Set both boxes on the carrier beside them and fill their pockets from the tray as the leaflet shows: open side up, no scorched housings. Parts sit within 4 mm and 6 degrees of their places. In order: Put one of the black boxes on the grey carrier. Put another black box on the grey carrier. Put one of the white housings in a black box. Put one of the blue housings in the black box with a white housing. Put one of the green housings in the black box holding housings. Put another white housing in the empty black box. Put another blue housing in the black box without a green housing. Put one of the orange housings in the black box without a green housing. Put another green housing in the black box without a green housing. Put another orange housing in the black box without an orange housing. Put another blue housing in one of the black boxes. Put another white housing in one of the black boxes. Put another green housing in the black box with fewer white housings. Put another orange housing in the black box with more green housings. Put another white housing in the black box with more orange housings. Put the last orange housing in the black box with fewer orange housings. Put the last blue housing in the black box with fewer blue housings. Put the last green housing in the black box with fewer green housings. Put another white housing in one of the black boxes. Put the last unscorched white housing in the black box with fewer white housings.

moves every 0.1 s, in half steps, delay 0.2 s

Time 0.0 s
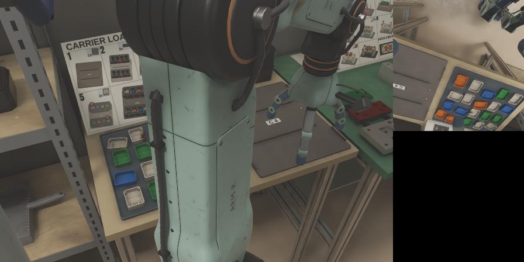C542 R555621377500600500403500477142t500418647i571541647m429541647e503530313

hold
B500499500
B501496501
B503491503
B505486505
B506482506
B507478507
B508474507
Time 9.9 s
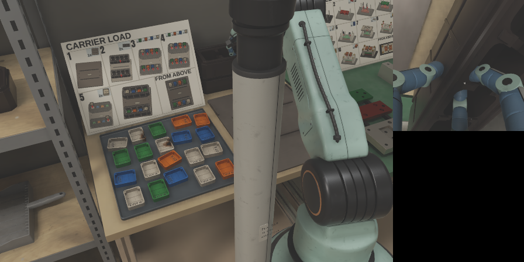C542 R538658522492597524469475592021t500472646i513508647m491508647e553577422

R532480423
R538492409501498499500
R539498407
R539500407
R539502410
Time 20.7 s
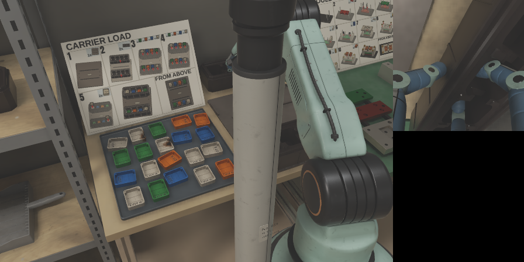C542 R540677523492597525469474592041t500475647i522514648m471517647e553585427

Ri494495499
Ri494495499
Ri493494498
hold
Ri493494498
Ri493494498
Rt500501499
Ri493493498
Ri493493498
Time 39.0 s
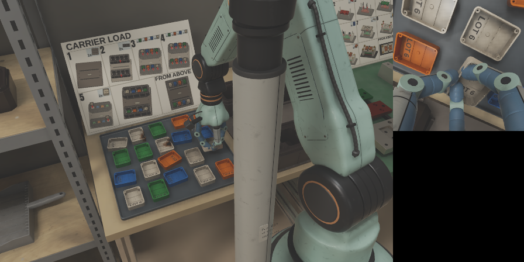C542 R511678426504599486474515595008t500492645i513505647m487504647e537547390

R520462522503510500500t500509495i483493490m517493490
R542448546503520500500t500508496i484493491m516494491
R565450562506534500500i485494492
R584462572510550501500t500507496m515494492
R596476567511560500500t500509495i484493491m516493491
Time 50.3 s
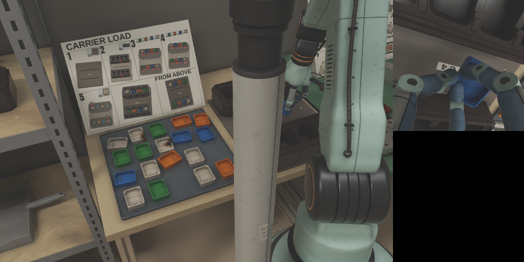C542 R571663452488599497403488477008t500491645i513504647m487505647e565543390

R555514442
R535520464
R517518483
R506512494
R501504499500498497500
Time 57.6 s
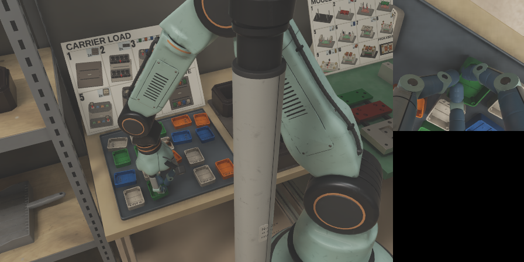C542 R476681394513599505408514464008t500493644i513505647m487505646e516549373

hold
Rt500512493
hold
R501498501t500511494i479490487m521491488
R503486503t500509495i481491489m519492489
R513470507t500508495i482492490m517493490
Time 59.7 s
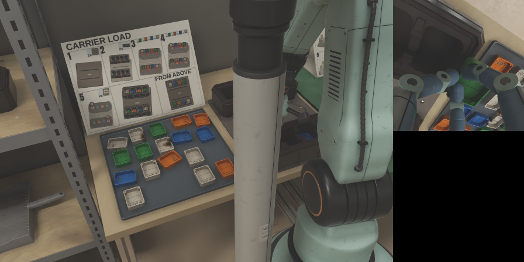C542 R547664422487599495407486465008t500492645i513505647m487505647e558534370

R524518509
R507512504501500499500t500508496i484493491m516494491
Rt500506497i486495493m513495493
hold
hold
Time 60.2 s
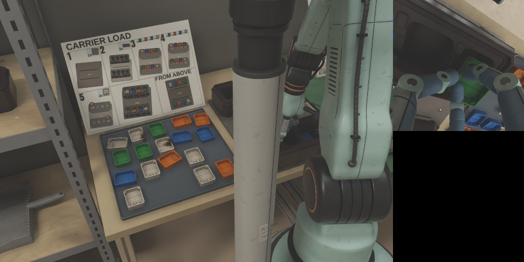C542 R557667425487599495407486465009t500492645i513505647m487505647e561536376

R500514500
R500528500
R501530501
R501522501
R500510500
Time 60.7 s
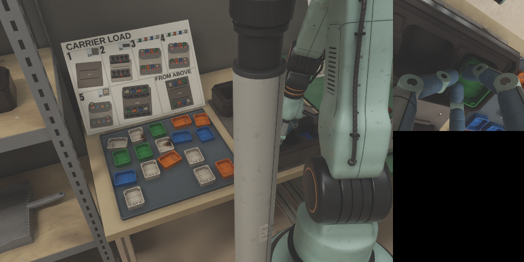C542 R557671425487599495407486465009t500491645i513505647m487505647e561537378

hold
R500500500
hold
Rt500506497i487494493
Rt500503498i490497495m510497495
Rt500496500i497500498m503501498
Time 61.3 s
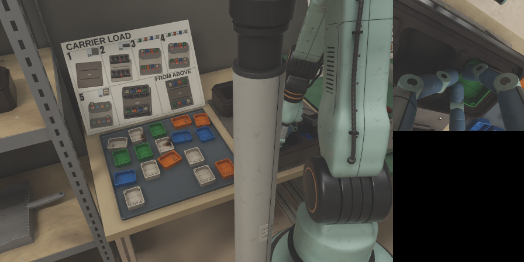C542 R557673425487599495407486465009t500491645i513505647m487505647e561538381

Rt500492502i502503500m499503500
Rt500492502i503504500m498504500
Ri503504500
R500498500i502502500
R501488499t500496501
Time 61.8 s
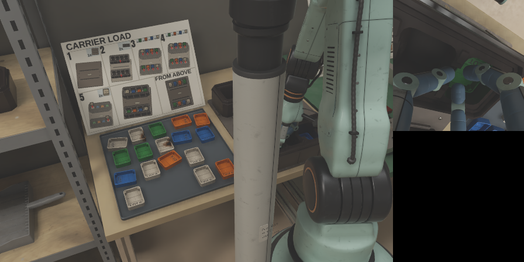C542 R557673426487599495407486465014t500486646i514507647m486507646e561538381

R497472497
R473460488t500500499i499500500
R443458479501500499500t500501500
R414474468501500496500
R397494460501500493500t500501500
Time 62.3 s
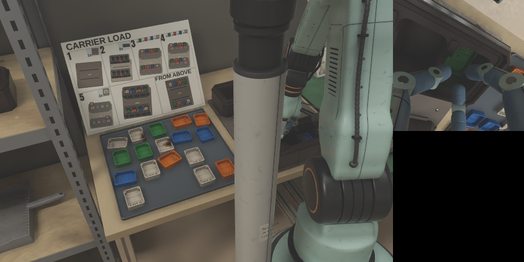C542 R553666424487599495407486465020t500482647i515509647m485509646e560536375

R387506456503500491500
R386510454503500491500
R384510453503498491500
R386510454503498491500
R386510457503500491500
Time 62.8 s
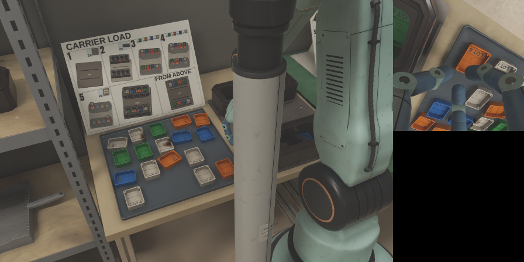C542 R525665413496600498407496465019t500483647i515509646m485509647e553534367

R383512457504500493500
R386514454504500493500
R386514454504500490500
R390510459503500491500
R390508459503500491500
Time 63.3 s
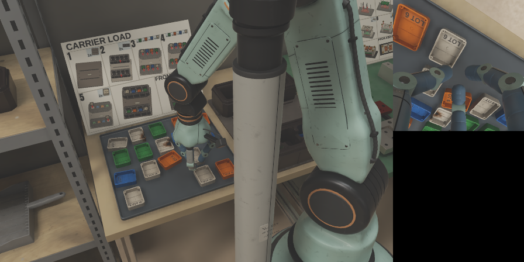C542 R494668401506600502407506464019t500483647i515509646m485509647e539537370

R393512459503500491500
R399518461503498494500
R417526468
R440530476500500500500
R469528487
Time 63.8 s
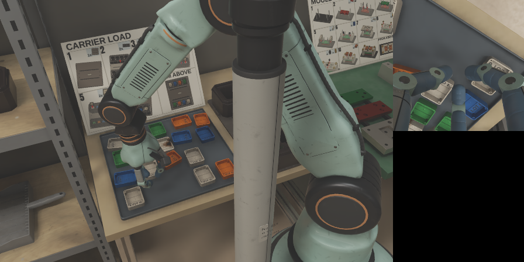C542 R469671391514599506408515464019t500483647i515509646m485509647e518547369

R490524496
R500514500
hold
hold
hold
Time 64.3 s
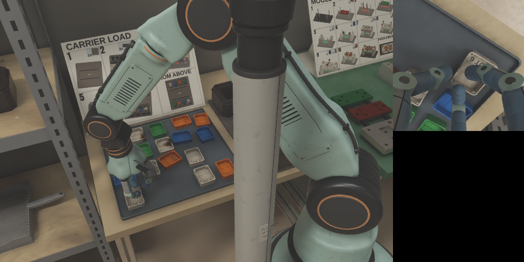C542 R460678388514599506408515464019t500483647i515509646m485509647e509552370

R501516499t500499500i501500500
R501530499
R500532500
R500526500
R500516500
Rm499500500
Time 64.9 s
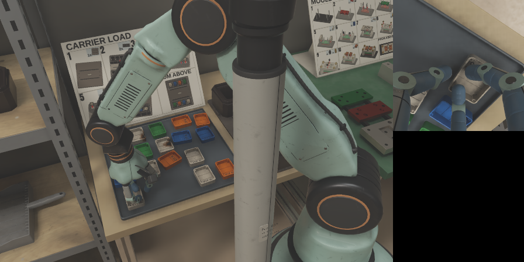C542 R460682388514599506408515464020t500482647i515509646m485509647e507555370

Ri502501501m498501501
hold
Rt500505500i498498501m502498501
Ri497498501
Rt500505500m503498500
Rt500505500i501500500m499500500
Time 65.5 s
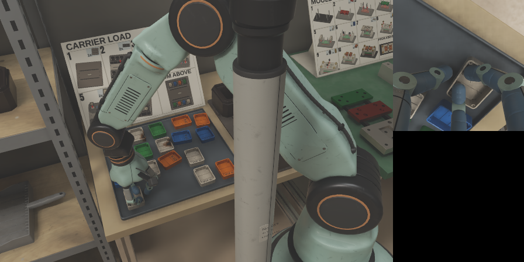C542 R460684388514599506408515464016t500484647i513508646m487508646e506556371

Rt500505500
Rt500505500m500501500
Rt500503498i494497498m505497498
Rt500511493i483491491m516491491
R500498500t500519487i474485482m526485482
R500488500t500522486i471484478m529484478
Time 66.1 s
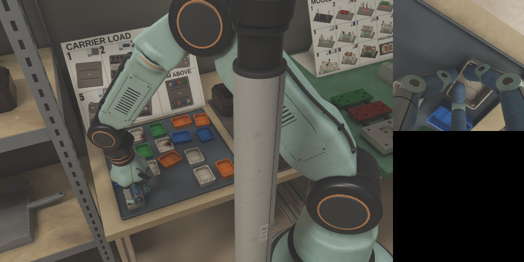C542 R461684388514599506408515464011t500490647i513508647m487508647e506556371

R501476499
R501470499t500519488
R500472500
R499482501
hold
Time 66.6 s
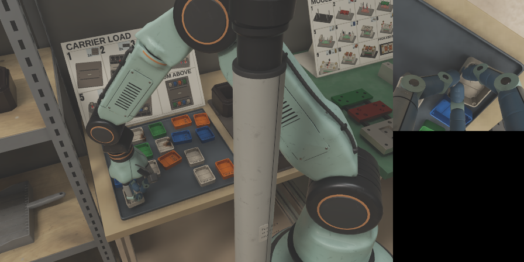C542 R461680388514599506408515464008t500493645i513505647m487506647e509553370

hold
hold
R504488501t500516490i474487481m526487482
R510472510t500514491i476488483m524488484
R528464538499500501500t500513492i477489485m522489485
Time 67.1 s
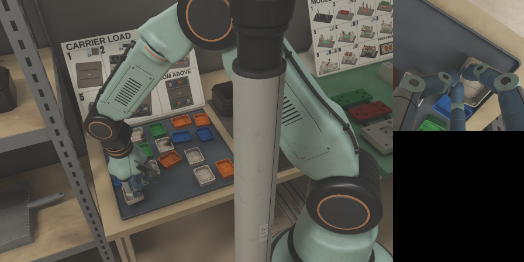C542 R461677388514599506408515464008t500493645i513505647m487506647e510552369

R544466567497500503500t500512493i479490486m521490486
R560474588497500506500i480490487m520490487
R569486596499500507500t500511494m520490488
R571492596499500507500i481491488m519491488
R572492599497500509500
